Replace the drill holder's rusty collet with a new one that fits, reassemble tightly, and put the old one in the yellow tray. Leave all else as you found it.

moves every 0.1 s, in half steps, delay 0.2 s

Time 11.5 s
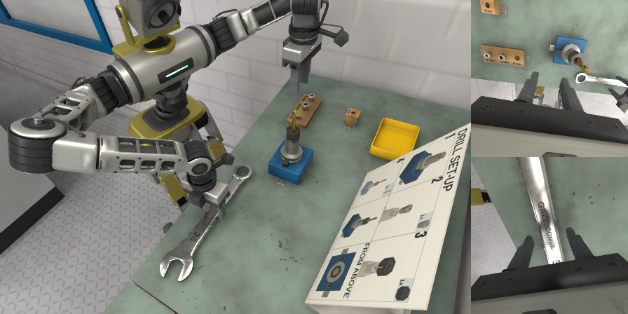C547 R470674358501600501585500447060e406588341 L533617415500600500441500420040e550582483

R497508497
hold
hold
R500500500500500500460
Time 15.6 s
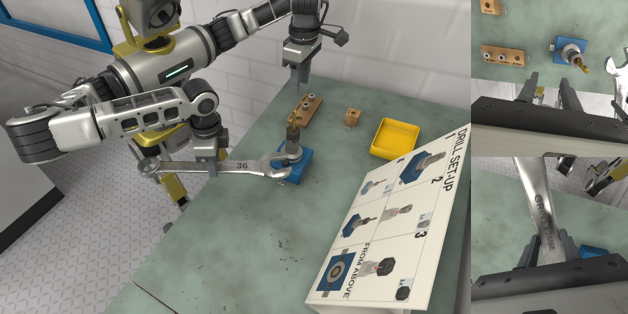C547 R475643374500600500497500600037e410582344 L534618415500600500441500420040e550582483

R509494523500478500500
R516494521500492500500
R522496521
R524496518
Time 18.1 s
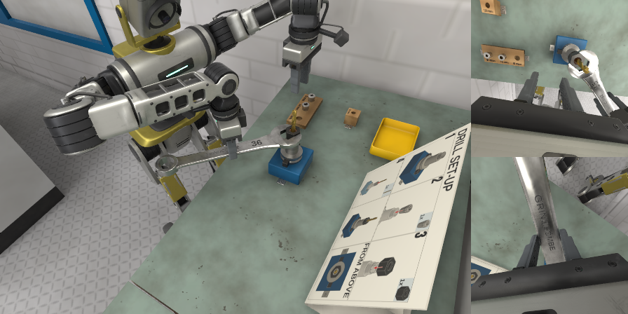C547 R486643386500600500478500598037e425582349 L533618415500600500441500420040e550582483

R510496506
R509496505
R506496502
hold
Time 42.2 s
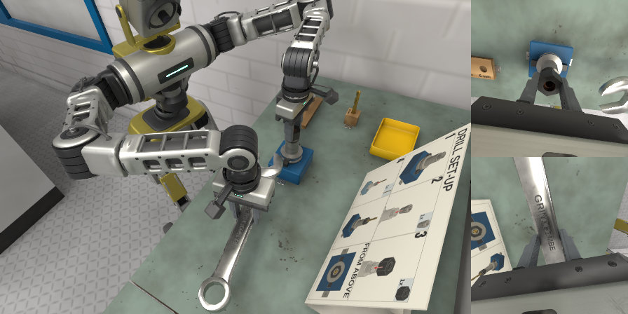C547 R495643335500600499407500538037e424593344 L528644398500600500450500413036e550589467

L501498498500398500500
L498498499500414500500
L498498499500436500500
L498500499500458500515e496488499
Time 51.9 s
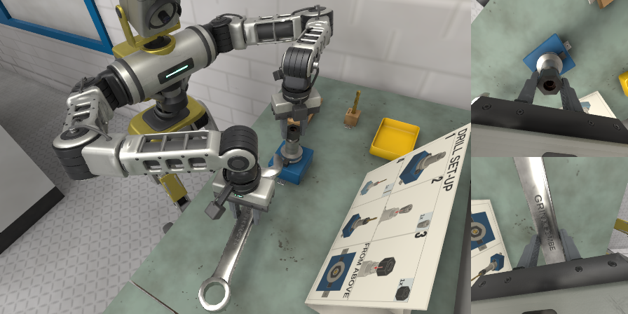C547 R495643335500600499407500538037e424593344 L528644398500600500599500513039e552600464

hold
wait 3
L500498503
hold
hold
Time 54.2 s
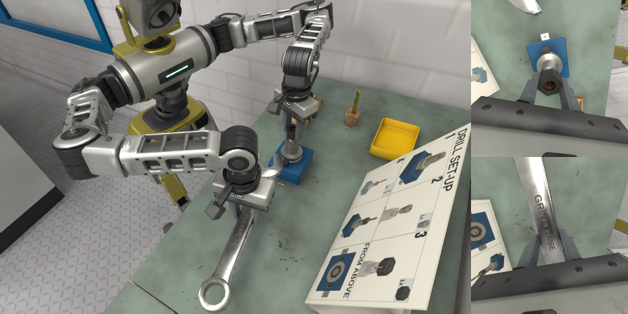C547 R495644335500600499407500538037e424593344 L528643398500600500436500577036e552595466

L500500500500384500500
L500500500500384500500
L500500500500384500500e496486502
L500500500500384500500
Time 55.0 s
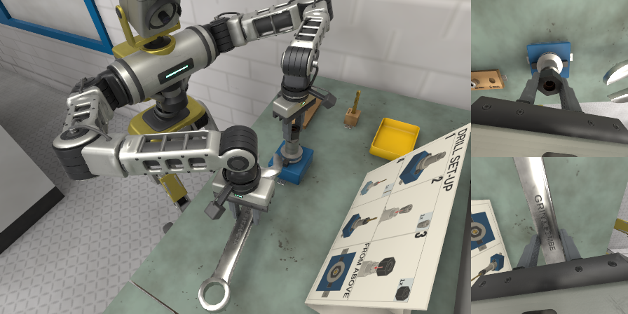C547 R495643335500600499407500538037e424593344 L528643398500600500441500419036e550589467

L502500501500386500500e495482503
L502500501500398500500
L502500501500414500500
L502500501500436500500
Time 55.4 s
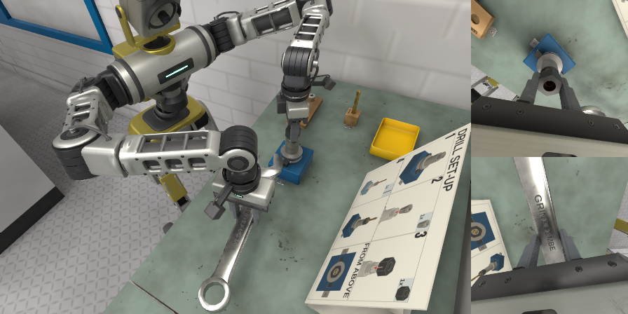C547 R495643335500600499407500538037e423593344 L528643398500600500521500402036e549585467

L502500501500460500515
hold
L499500502500508500500
L499498502500540500500
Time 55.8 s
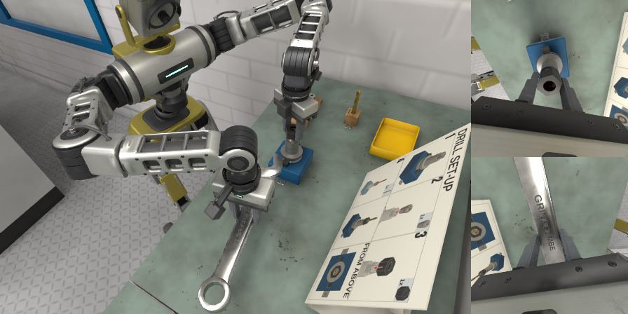C547 R495643335500600499407500538037e424593344 L528643398500600500558500419051e549585467

L500498500500570500500e501506498
L500498500500596500500
L499500502500612500500
L499500502500618500500e506514500
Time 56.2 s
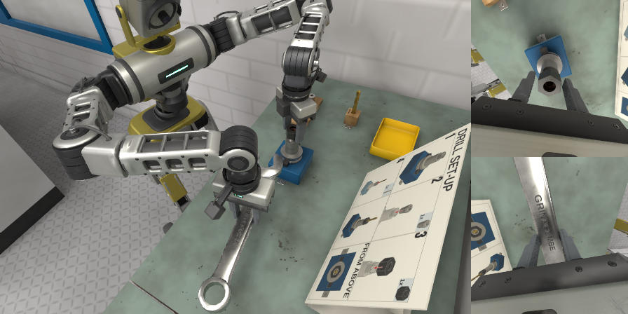C547 R495643335500600499407500538037e423593344 L528643398500600500534500406051e549586467

L500500500500620500500
L500500500500622500500
L502502501500620500500e504514501
L502500501500620500500
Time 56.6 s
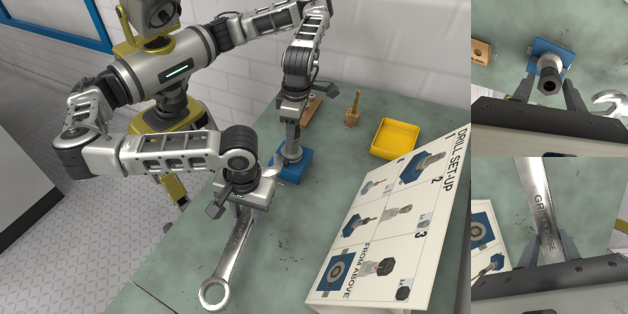C547 R495643335500600499407500538037e423593344 L528643398500600500443500418051e550590466

L500498500500620500500
L498500499500620500500e503512497
L500502500500620500500
L499500502500622500500
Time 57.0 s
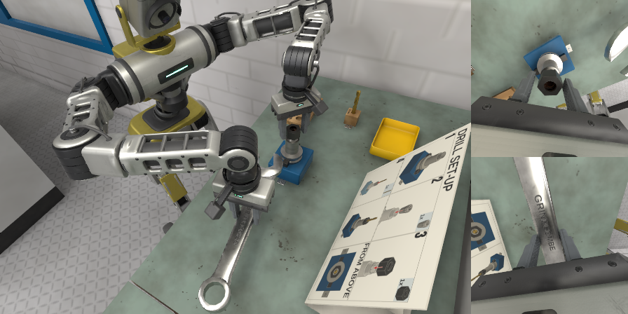C547 R495643335500600499407500538037e423593344 L528643398500600500402500482051e551592466

L499500502500622500500e503510500
L499498502500620500500
L499498502500620500500
L500500500500620500500e501510498
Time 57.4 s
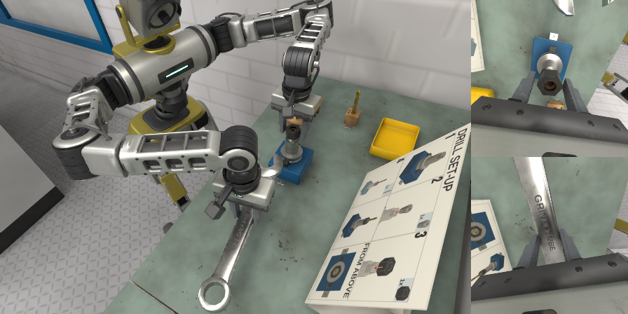C547 R495643335500600499407500538037e423593344 L528643398500600500424500565051e552595466

L498500499500620500500
L497500500500620500500
L499498502500620500500e502506501
L500498503500622500500
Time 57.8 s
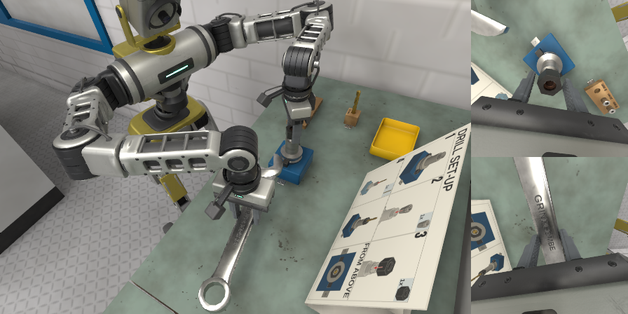C547 R495644335500600499407500538037e423593344 L528643398500600500502500600051e552597465

L500498503499618502500
L499500502499606502500
L500500500500590500500e500502497
L498500499498566499500
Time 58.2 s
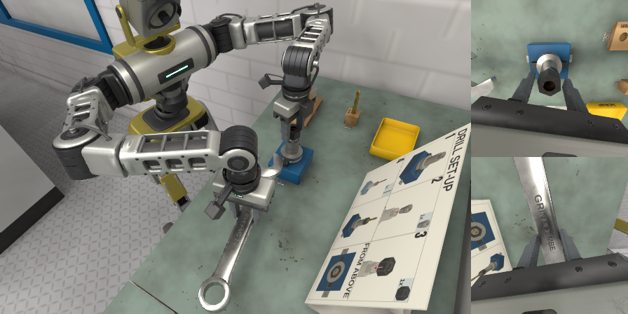C547 R495643335500600499407500538037e423593344 L528643398499600500584500554051e552600465

L500500500498542499475
L502500501500522500500
L500498500500510500500
hold
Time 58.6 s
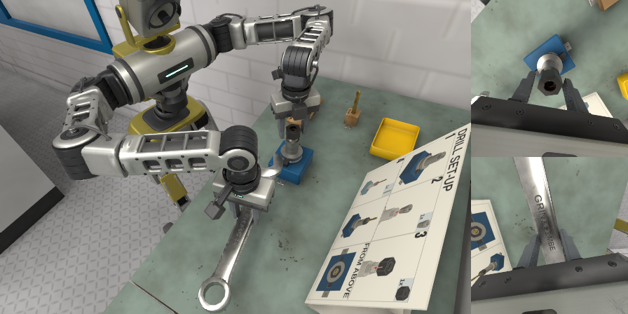C547 R495643335500600499407500538037e424593344 L528643398500600500599500514036e552600465

hold
L500498500500500500500
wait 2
L499500502500480500500
L499500502500458500500
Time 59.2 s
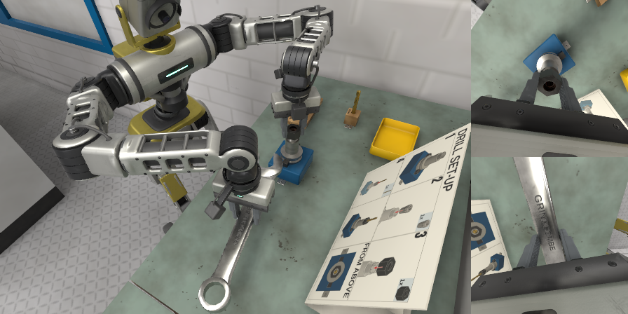C547 R495643335500600499407500538037e423593344 L528643398500600500599500511036e552600465

L499500502500430500500
L499500502500408500500e499490502
L499498502500392500500
L499498502500384500500
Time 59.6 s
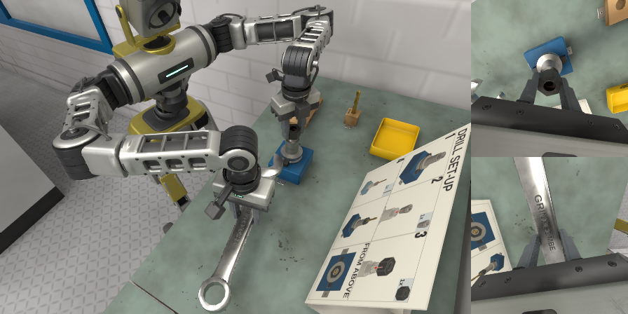C547 R495643335500600499407500538037e424593344 L528643398500600500583500556036e552599465

L499498502500382500500e499488504
L499498502500380500500
L499500502500380500500
L499500502500380500500e499488504
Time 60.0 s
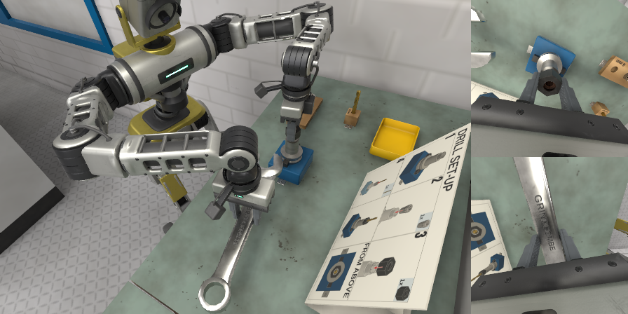C547 R495644335500600499407500538037e423593344 L528643398500600500512500599036e552597465

L500500500500380500500
L502500501500380500500
L502500501500380500500e497486503
L502500501500380500500
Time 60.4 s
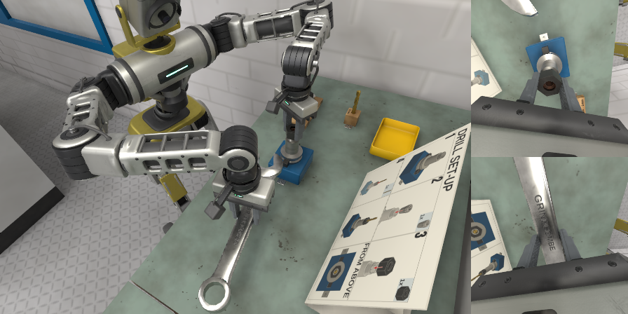C547 R495643335500600499407500538037e423593344 L528643398500600500431500572036e552595466

L500500503500380500500
L500500503500380500500e497486503
L500500503500380500500
L500498503500380500500
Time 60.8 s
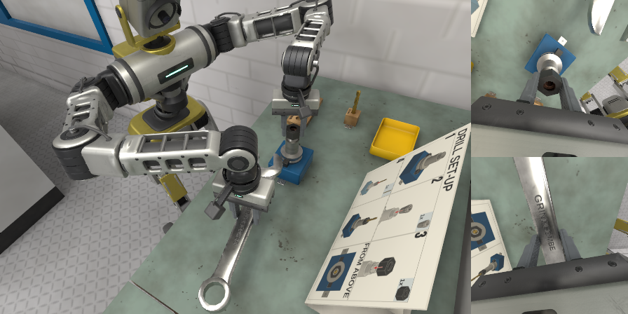C547 R495643335500600499407500538037e424593344 L528643398500600500400500493036e551592466

L502498501500380500500e496486502
L500498500500380500500
L500498500500380500500e493478502
L502496501500382500500
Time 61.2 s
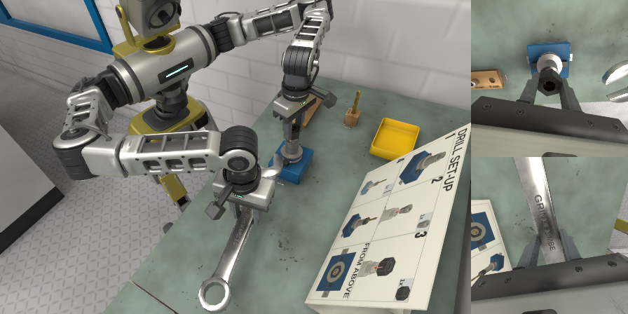C547 R495644335500600499407500538037e424593344 L528643398500600500442500418036e550589467

L500496503500394500500
L500496500500410500500
L500498500500434500500
L500500500500458500500
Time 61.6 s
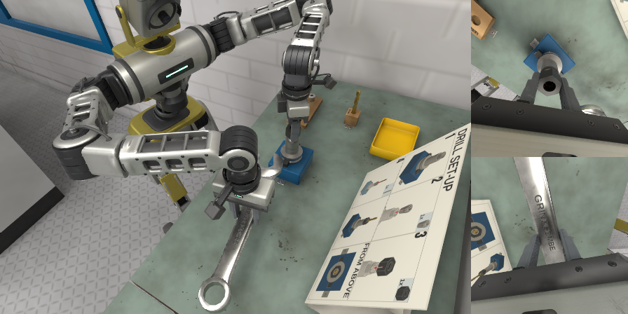C547 R495643335500600499407500538037e423593344 L528642398500600500516500401036e549586467

L499500502498480499500
hold
hold
L500498500500500500500
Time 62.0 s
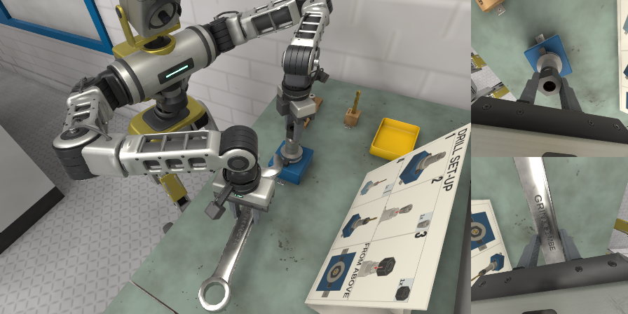C547 R495643335500600499407500538037e424593344 L528643398500600500535500406036e549586467

L500496500
L500482503
L500468506e495482506
L507458514500502500500e496478515
L515462526500504500500
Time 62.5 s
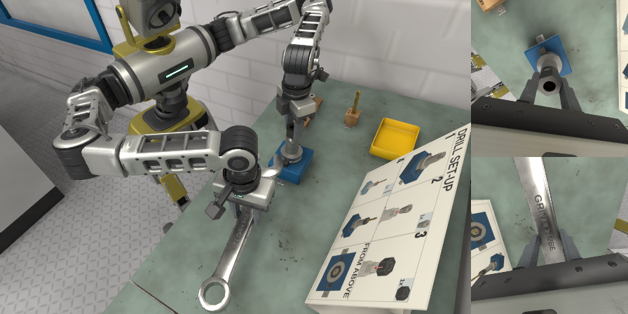C547 R495643335500600499407500538037e424593344 L528640398500600500535500406036e549584468

L532494545500508500500
L550530565500514500500
L561548577502516501500
L562552578500518500500
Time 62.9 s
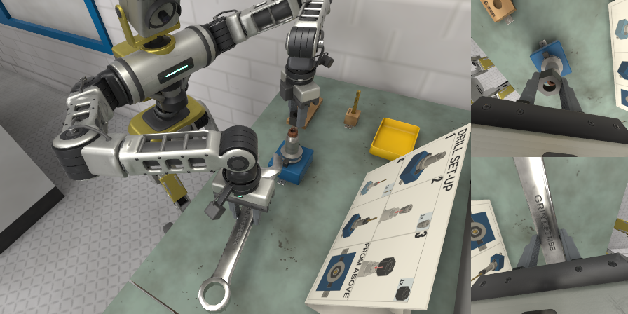C547 R495643335500600499407500538037e423593344 L532635403500600500532499405036e550583473

L559562573501518498500
L553574565501516498500e503536565
L540588546500510500500
L525596529500504500500
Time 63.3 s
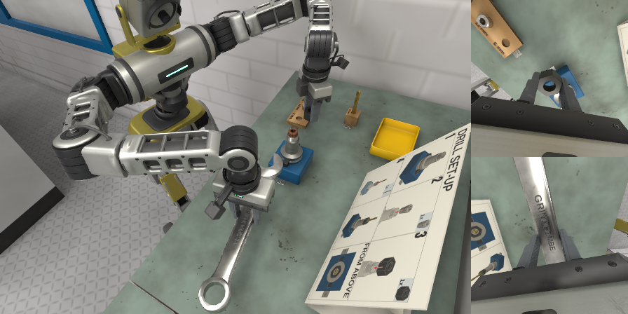C547 R495643335500600499407500538037e423593344 L545647419500600500520500402036e554593491

L513596513
L506584502
L502560501
L499536502
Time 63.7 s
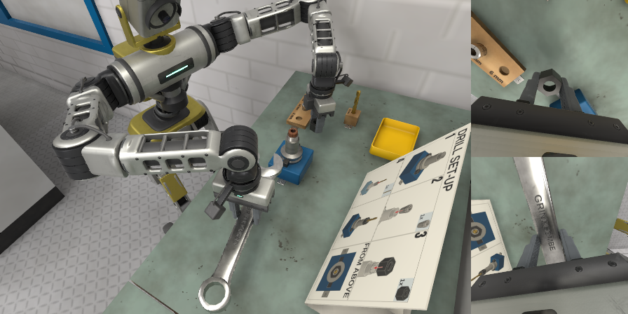C547 R495643335500600499407500538037e423593344 L551669426500600500515500401036e555602497

L499518502
L499512502500500500520
L499504502
hold
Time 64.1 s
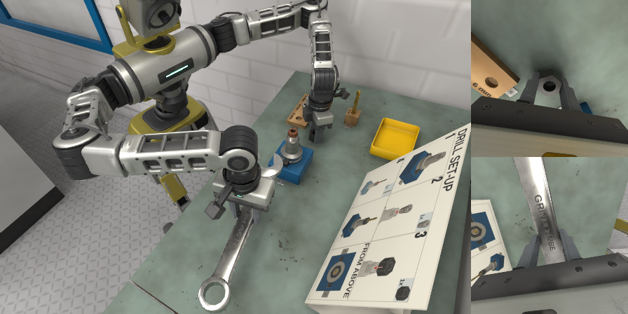C547 R495643335500600499407500538037e423593344 L551677426500600500515500401036e555604496

hold
hold
L500500500
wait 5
L500500500
hold
hold
L500486500
L500468500
